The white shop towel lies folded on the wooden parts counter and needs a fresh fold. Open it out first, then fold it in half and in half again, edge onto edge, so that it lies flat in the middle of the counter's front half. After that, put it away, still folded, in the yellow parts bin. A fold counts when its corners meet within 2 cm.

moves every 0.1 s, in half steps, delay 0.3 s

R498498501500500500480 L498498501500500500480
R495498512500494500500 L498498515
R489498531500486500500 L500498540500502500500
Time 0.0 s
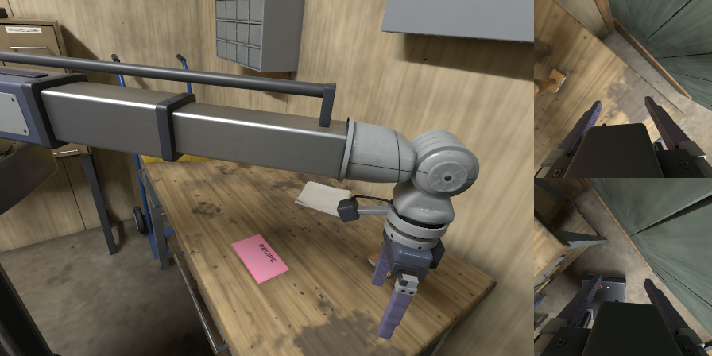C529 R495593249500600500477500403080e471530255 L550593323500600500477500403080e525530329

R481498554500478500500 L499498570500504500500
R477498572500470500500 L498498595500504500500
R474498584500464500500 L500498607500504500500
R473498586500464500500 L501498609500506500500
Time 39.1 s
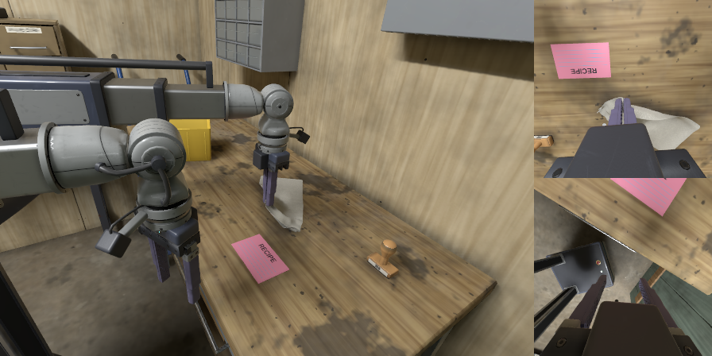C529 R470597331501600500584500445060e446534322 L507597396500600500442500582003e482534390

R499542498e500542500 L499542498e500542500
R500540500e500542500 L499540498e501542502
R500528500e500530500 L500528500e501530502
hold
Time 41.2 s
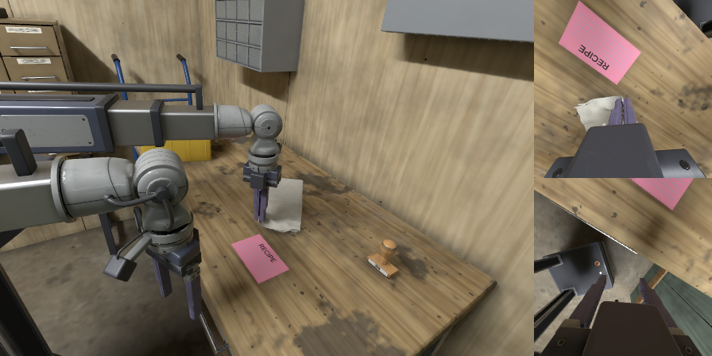C529 R470607331501600500584500445060e446544322 L502607393500600500404500528003e477544388

hold
R499506498e500508500 L500506500e499508503
R499518498e500520500 L500518500e499520503
R499524498e500526500 L499524498e499526503
R500516500e500516500 L499514498e498516501
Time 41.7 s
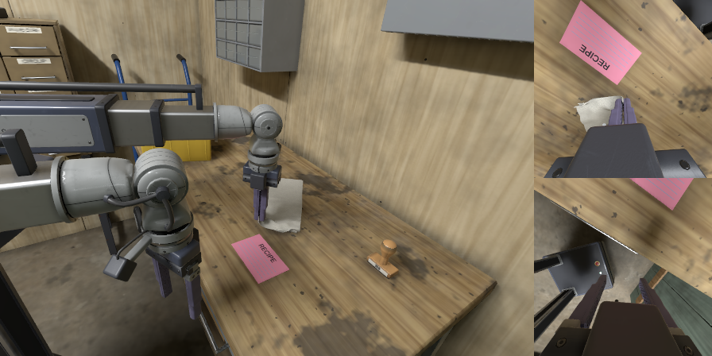C529 R470607331501600500584500445060e446544322 L502607393500600500404500527003e477544388

hold
hold
R499498498
hold
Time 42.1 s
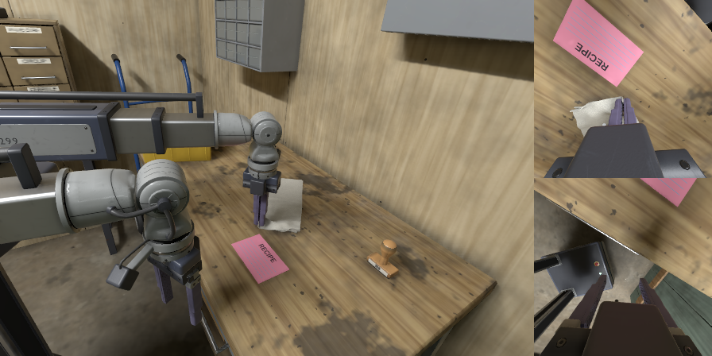C529 R470611331501600500584500445060e446548322 L502611393500600500404500527003e477548388

L499498498500500500527
hold
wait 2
L500498500
hold
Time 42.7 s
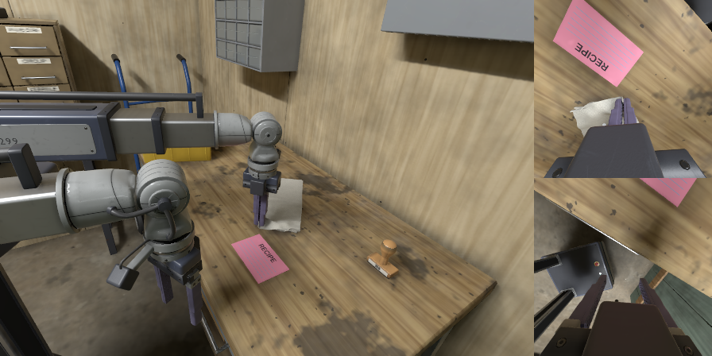C529 R470611331501600500584500445060e446548322 L502611392500600500404500527003e478548388

hold
hold
hold
L497498499
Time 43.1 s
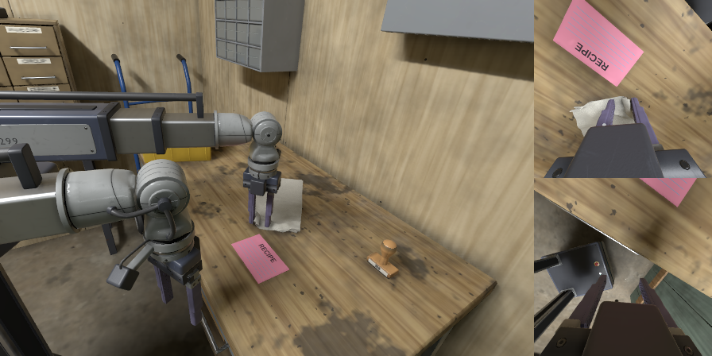C529 R470611331501600500584500445060e446548322 L502611393500600500404500527030e478548388

L494498500
L487498500
L484498501
L479498500
L475498501
L473498502
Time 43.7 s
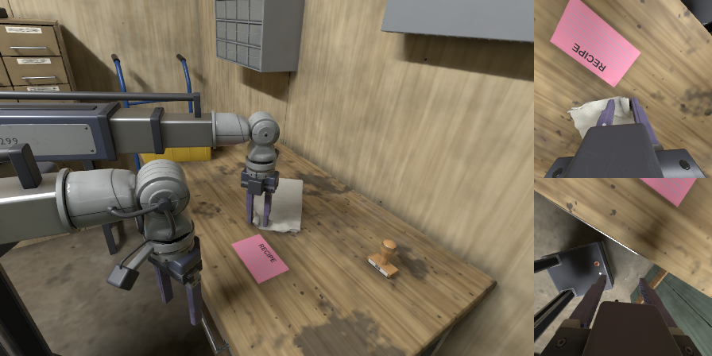C529 R470611331501600500584500445060e446548322 L500611393500600500404500527030e476548388

L475498501
L484498501
hold
L497498499
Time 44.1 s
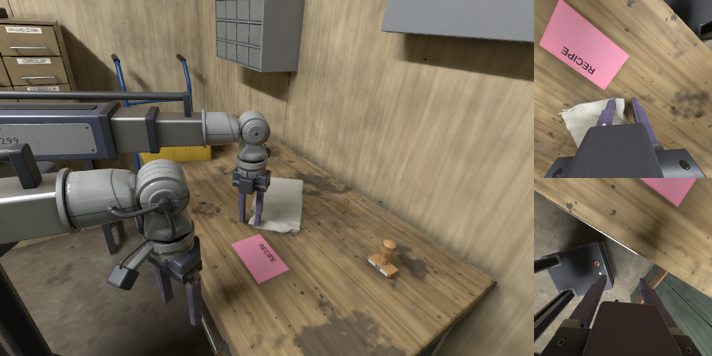C529 R470611331501600500584500445060e446548322 L495611393500600500404500527030e472548388

hold
L499498498
R499496498 L499496498
R499486498e500488500 L499486498e498488501
R499472498e500474500 L499472498e498474501
R500464500e500466500 L500464500e501466502
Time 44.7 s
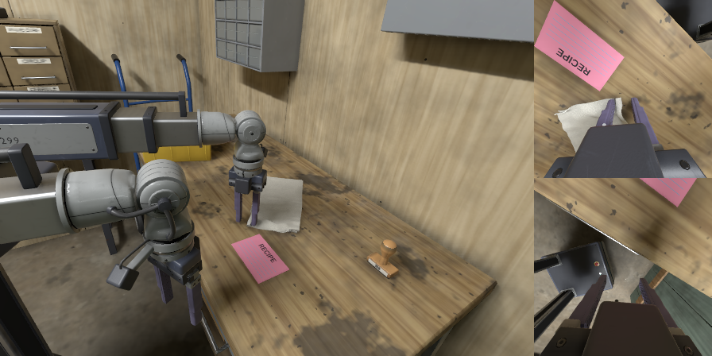C529 R470611331501600500584500445060e446548322 L494611394500600500404500527030e469548388

R500470500e500472500 L500470500e499472503
hold
L499496498
hold
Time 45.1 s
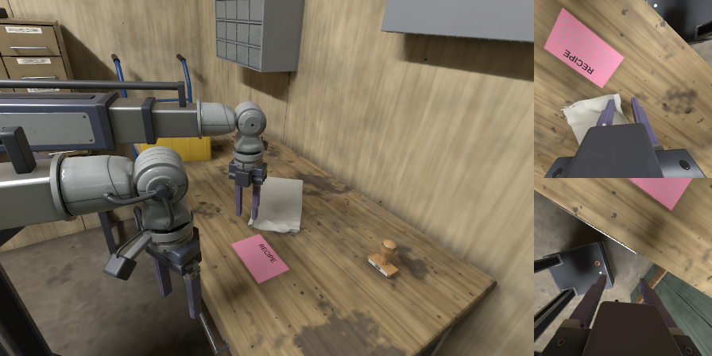C529 R470605331501600500584500445060e446543322 L494605394500600500404500527030e469543388

hold
hold
L492498500500492500500
L485498500500484500500
hold
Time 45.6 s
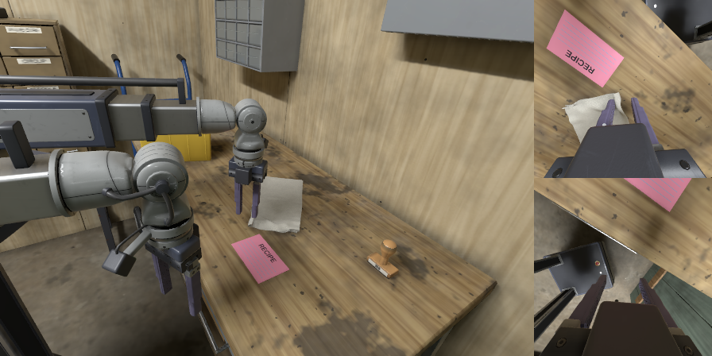C529 R470605331501600500584500445060e446542322 L494605394500600500404500527030e469542388

L496498499
R499498498
hold
hold
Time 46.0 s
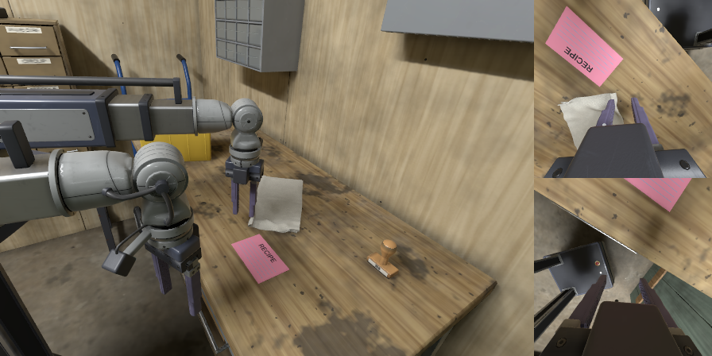C529 R470604331501600500584500445060e446542322 L492605394500600500402500520030e468542388

R499508498e500510500 L499508498e498510501
R499524498e500526500 L499524498e498526501
R499536498e500538500 L499536498e498538501
R500536500e500536500 L499536498e498536501
R500524500e500524500 L499522498e498524501
hold
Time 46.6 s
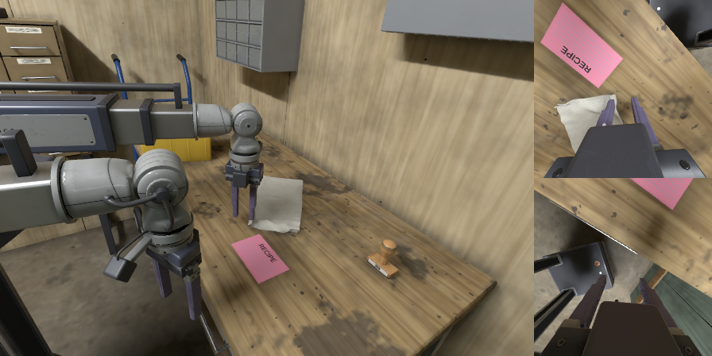C529 R470608331501600500584500445060e446544322 L492608394500600500402500520030e467544388

hold
L500498500
hold
hold
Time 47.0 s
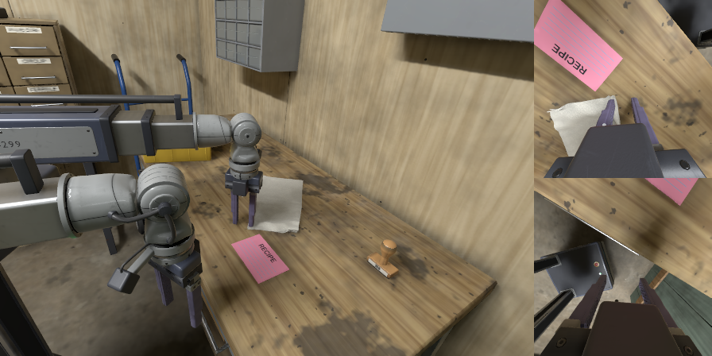C529 R470612331501600500584500445060e446550322 L492612394500600500402500520030e467550388

R499498498
R499490498e500492500 L499490498e500492500
R499476498e500478500 L499476498e500478500
R500464500e500466500 L499464498e500466500
R500464500e500466500 L500462500e500466500
R499474498e500476500 L500474500e500476500
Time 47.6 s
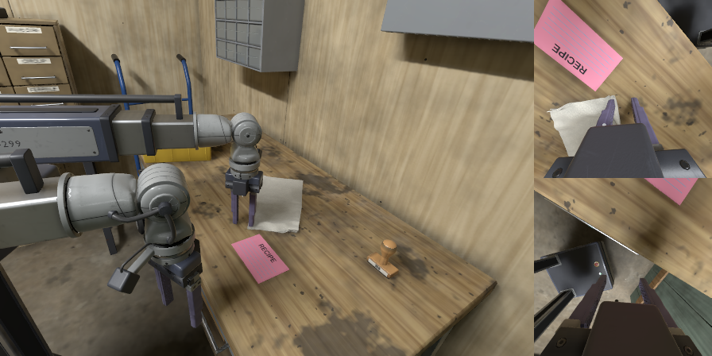C529 R470612331501600500584500445060e446549322 L492612394500600500402500520030e467549388

R499490498
hold
hold
R516500516500496500470 L511498515500498500500
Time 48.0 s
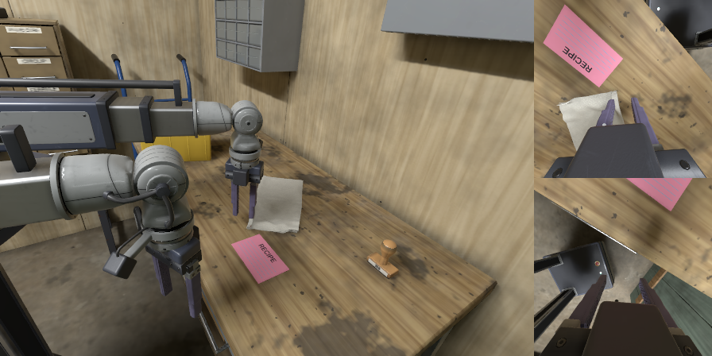C529 R470605331501600500584500445060e446542322 L492605394500600500402500520030e468542388

R535498537500492500500 L525498534
R556498558500488500500 L541498556500498500500
R566498571500484500500 L551498568500498500500
R572498576500482500500 L554498573500496500500
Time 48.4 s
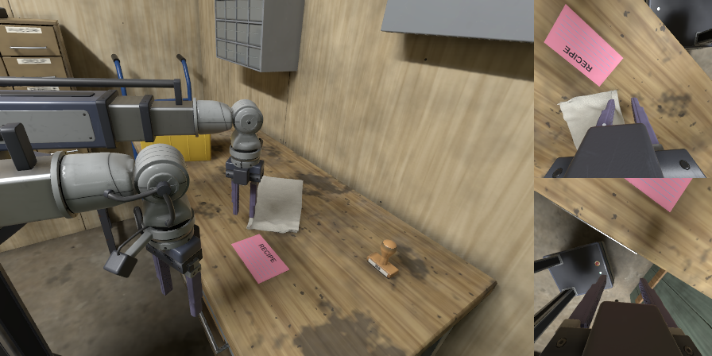C529 R471605332501600500584500446060e447542323 L493605395500600500402500520030e468542389

R575498577500482500500 L554498573
R575498577502484499500 L553498574502496499500
R573498578502484499500 L553498574
R572498576500482500500 L553498574499498498500
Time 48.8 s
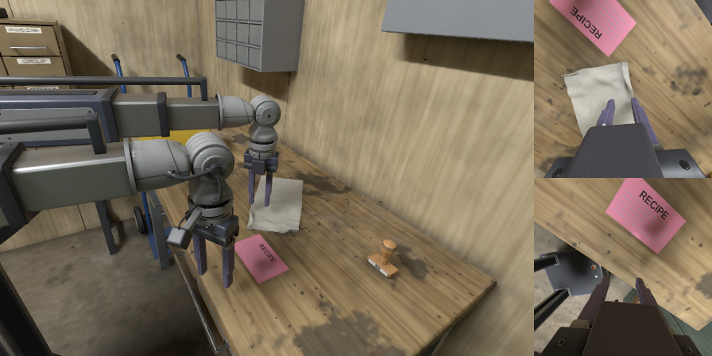C529 R484605346500600500590500456042e461542336 L503605408500600499402500518030e479542401

R572498576500482500500 L553498574499496498500
R572498576502482499500 L553498574
R573498578502482499500 L554496573502498499500
R574498575500484500500 L554496573502498499500
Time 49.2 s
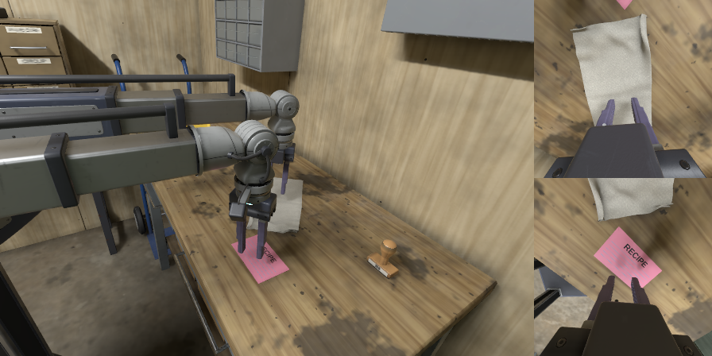C529 R500605363500600500595500467030e478542351 L514605425500600499401500516030e491542416

R571498574500484500500 L551496570502496499500
R557498562501486497500 L541496558
R542496546501490497500 L530496543500498500500
R522496523 L515496522
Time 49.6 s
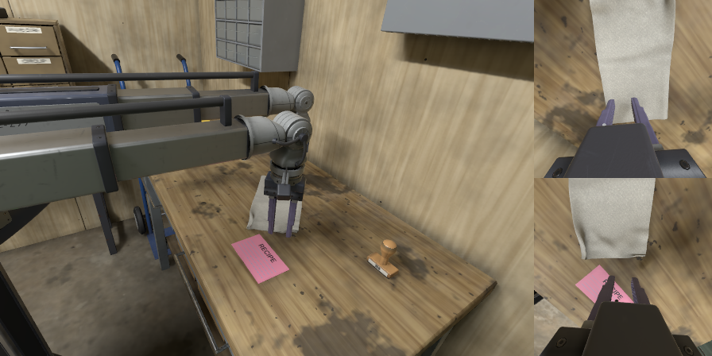C529 R516605380499600500598501480030e494542367 L526605441500600499401500514030e503542430

R506496506500498500500
hold
hold
hold
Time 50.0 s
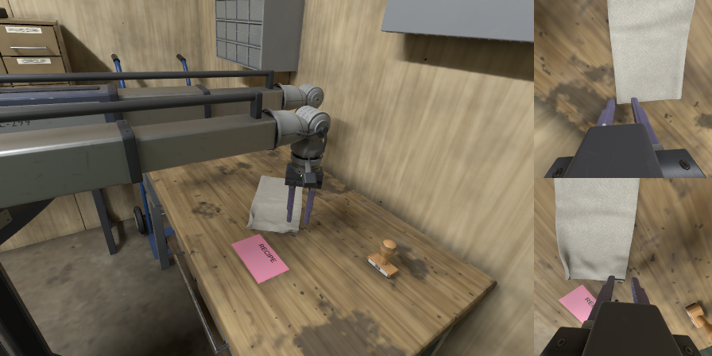C529 R526605390500600500599500487030e504542377 L533606451500600499401500512030e510542439

hold
hold
L499496498
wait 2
R500496506
R501496516502502499500 L502496499
R501496529 L502496499502502499500
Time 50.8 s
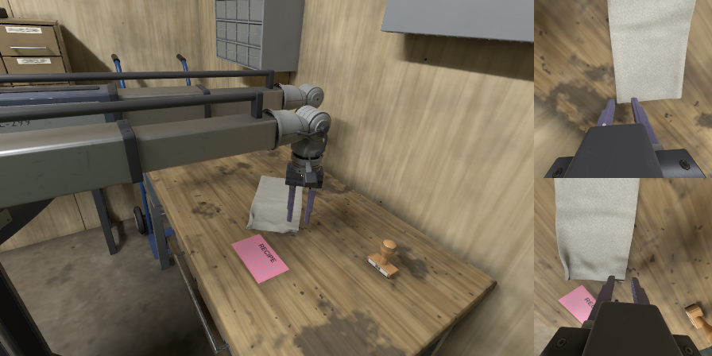C529 R526605390500600500599500488030e504542377 L533605451500600499401500512030e510542439

R503496535500502500500 L504496499502504499500
R503496537500504500500 L504496499500504500500
R503496535 L504496499500504500500
R501496529
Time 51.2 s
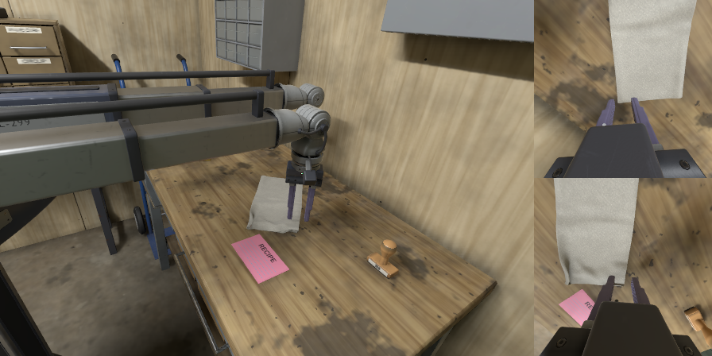C529 R526605394500600500599500487030e504542380 L533605451500600500401500512030e511542439

R501496523500502500500 L499496498
R500496513
L500496500
hold
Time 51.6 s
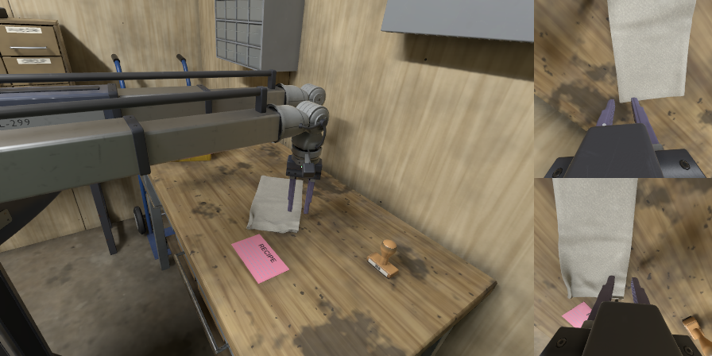C529 R527605401500600500599500485030e506542387 L534605451500600500401500515030e512542439

L499496498
hold
hold
hold
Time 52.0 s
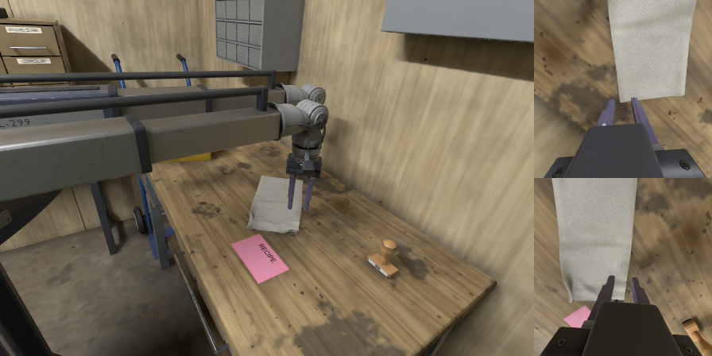C529 R527605403500600500599500484030e506542389 L534605451500600500401500515030e512542439

hold
L499496496
hold
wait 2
R499500498 L497500499
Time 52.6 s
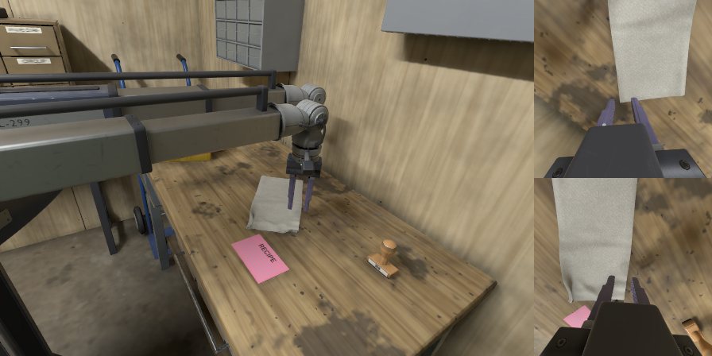C529 R527605403500600500599500484030e506542389 L534605451500600500401500515030e512542439

R499512498e500516500 L497512499e501516502
R499524498e500526500 L497522499e501526502
R497524499e500528500 L500524500e503528501
R497512499e500514500 L500512500e503514501
hold
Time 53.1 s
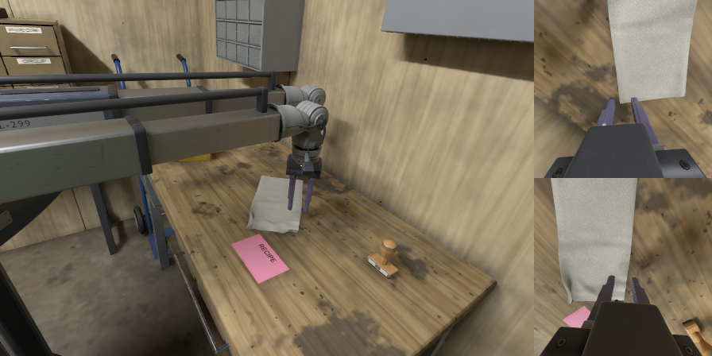C529 R527607403500600500599500484030e506544389 L534607450500600500401500515030e512544439

L497494497500502500500
hold
R499496498 L499496498
hold
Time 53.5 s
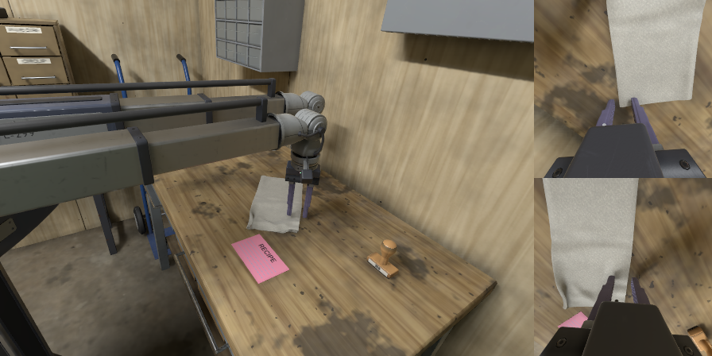C529 R527610403500600500599500484030e506547389 L534610451500600500401500515030e512547439

R499498498
R499500498 L499498498
R499502498 L497502499
R499504498 L497504499
R497504499 L499504498
R497504499 L499502498
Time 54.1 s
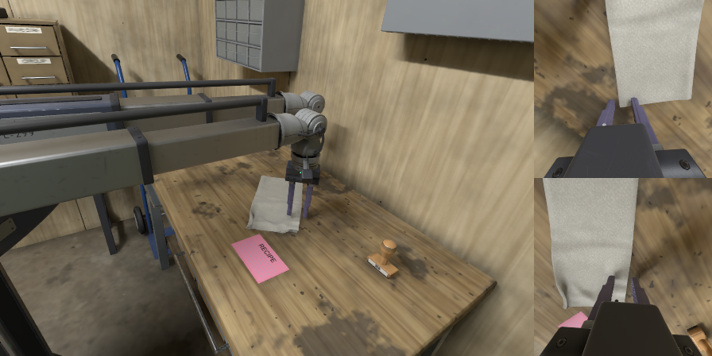C529 R527610403500600500599500484030e506548389 L534610451500600500401500516030e512548439

R497502499 L499502498
R499500498
hold
hold
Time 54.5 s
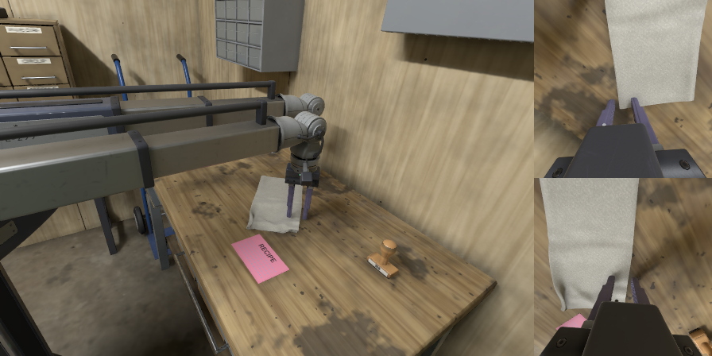C529 R527612403500600500599500484030e506549389 L534612451500600500401500516030e512549439

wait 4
R496498499500500500470 L496496499500500500470
R492498500 L492496500
R487496500 L490496501
R487496500 L487496500
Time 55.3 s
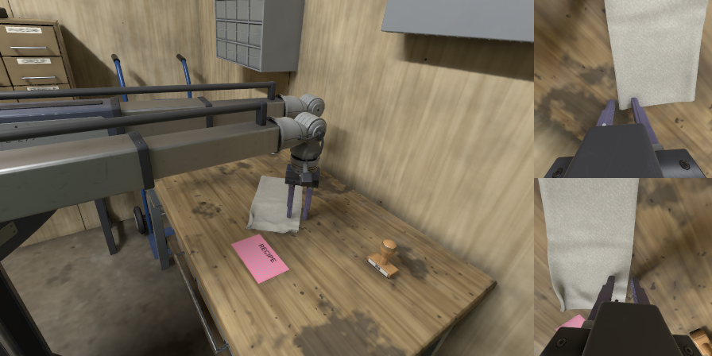C529 R527612403500600500599500484030e506549389 L534612451500600500401500516030e512549439

R490496501 L487496500
R492498500 L490496501
hold
R497498499
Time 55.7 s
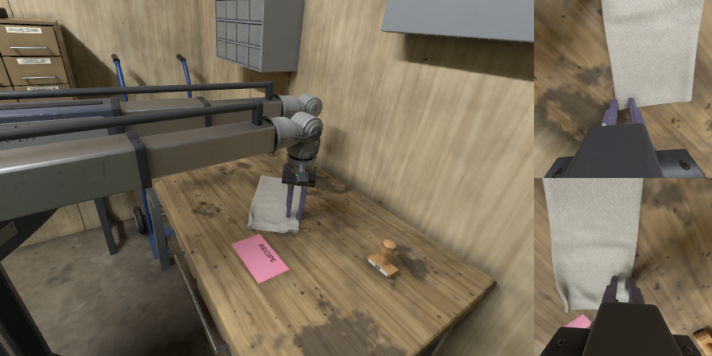C529 R525612403500600500599500484014e504549389 L532612451500600500401500516015e510549439

hold
L499498498
L499498498
hold
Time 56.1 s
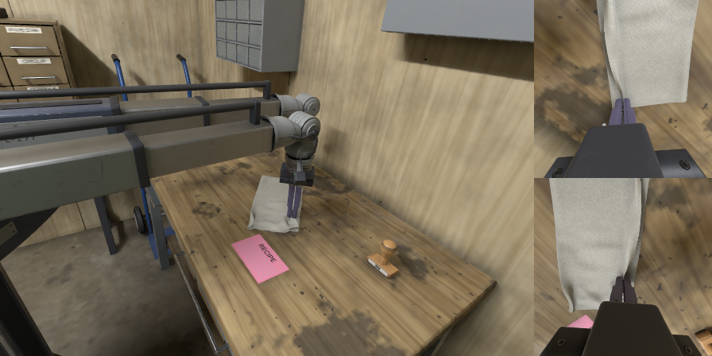C529 R524612404500600500599500484002e503549389 L531612451500600500401500516002e509549439

hold
hold
hold
L502498499
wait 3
R501494496 L499494498
R501480496e500482500 L499480498e498482501
R501464497e500466500 L499464498e500466500
R499454498e500458500 L499454498e501458502
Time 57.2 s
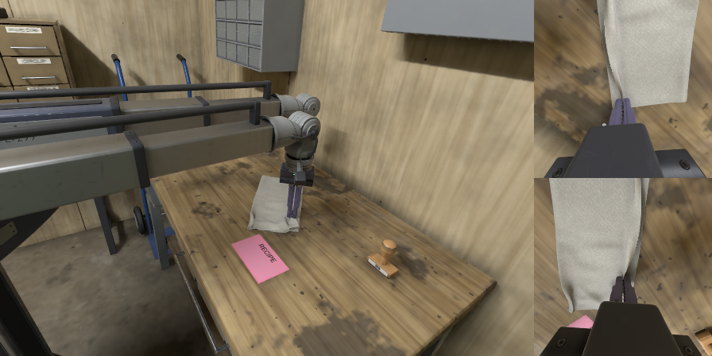C529 R524612404500600500599500484002e503549389 L531612451500600500401500516002e509549439

R497458499e500462500 L499456498e501462502
R499472498e500476500 L499470498e501476502
R499488498
hold
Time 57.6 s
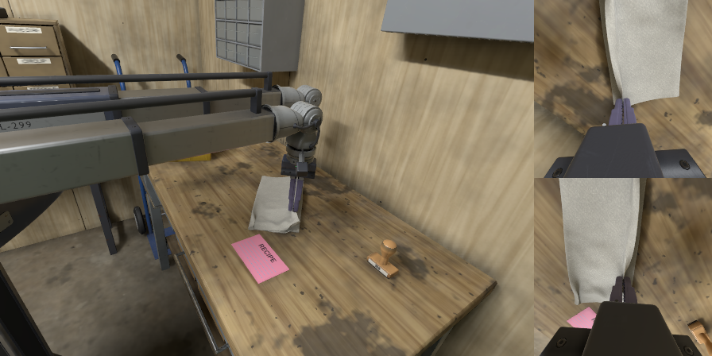C529 R524605403500600500599500484002e503544389 L532606451500600500401500516002e509544439

hold
hold
R480496502 L480496502
R458496505 L458496507
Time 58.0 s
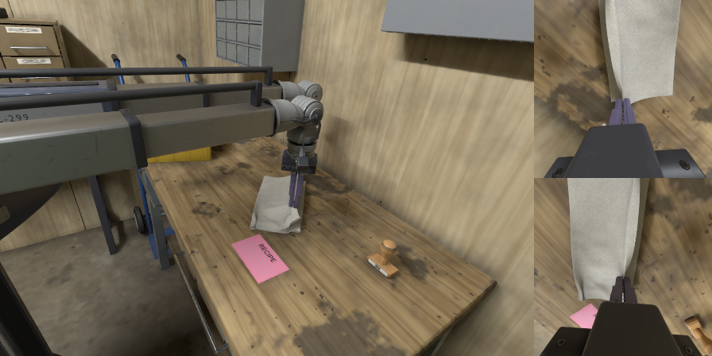C529 R524603403500600500599500484002e503540389 L532603451500600500401500516002e509540439

R435496508 L435496512
R422496512 L423496514
R416496512 L416496514
R414496512 L416496514
R416496512 L416496514
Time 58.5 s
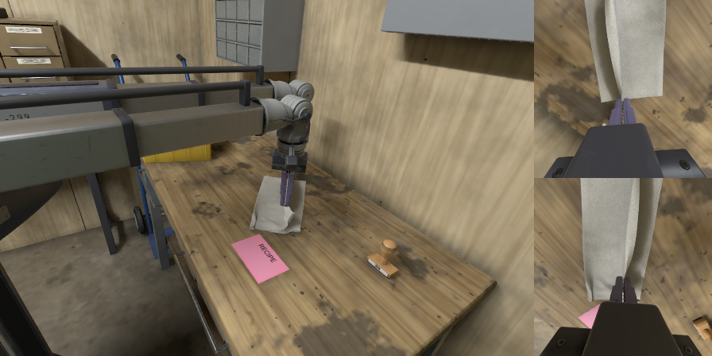C529 R516603405500600500599500484002e496540390 L524603453500600500401500516002e502540440

R416498512 L417496516
R418498511 L417496516
R416498512 L417496516
R416496512 L417496516
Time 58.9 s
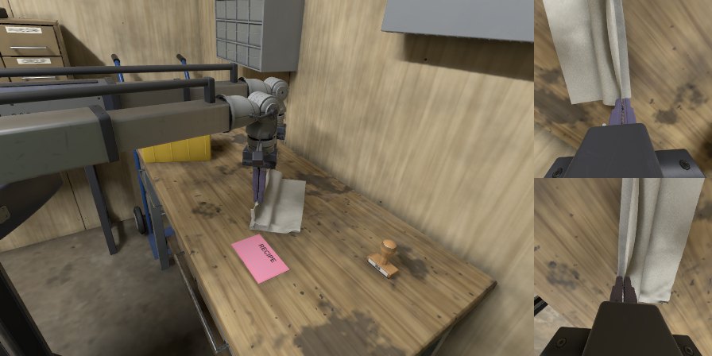C529 R498603408500600500599500484002e479540391 L506603456500600500401500516002e485540442

R418496511 L419496515
R432498509 L433496513
R449498505 L451498509
R473498502 L474498504
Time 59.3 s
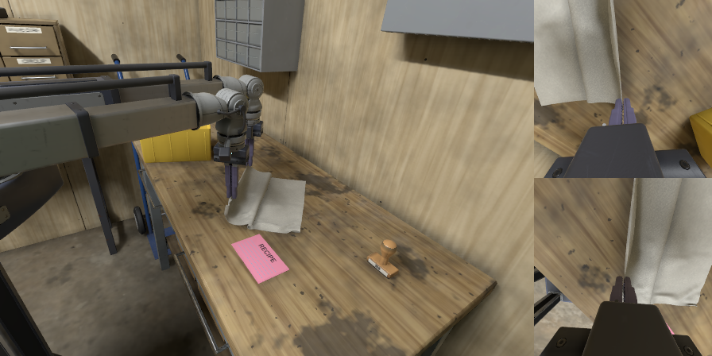C529 R481603411500600500599500484002e462540393 L489603459500600500401500516002e469540444

hold
R501498496
hold
hold
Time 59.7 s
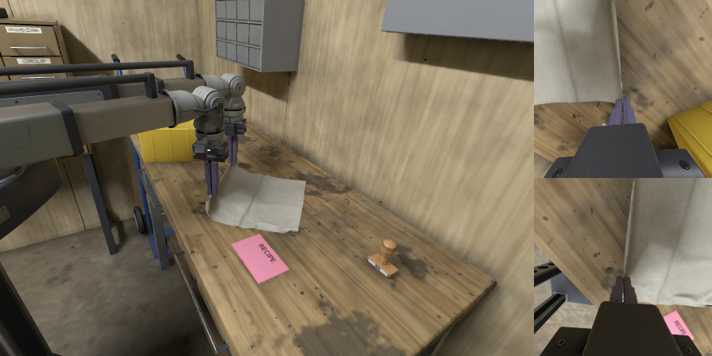C529 R469603413500600500599500484002e452540394 L477603462500600500401500516002e459540445

hold
R501506497e501508502 L500504500e498508501
R501520497e501524502 L500520500e498524501
R501536496e500538500 L500534500e500538500
R501540496e500542500 L502540499e500542500
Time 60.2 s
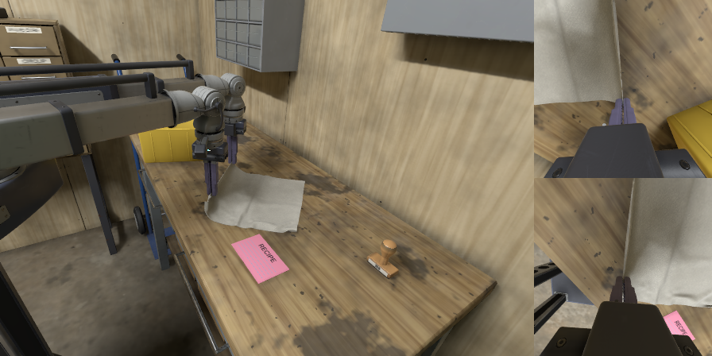C529 R469603413500600500599500484002e452540394 L477603462500600500401500516002e459540445

R501532496e500534500 L502532499e500534500
R501514497e501516502 Le500516500
L499500498
hold
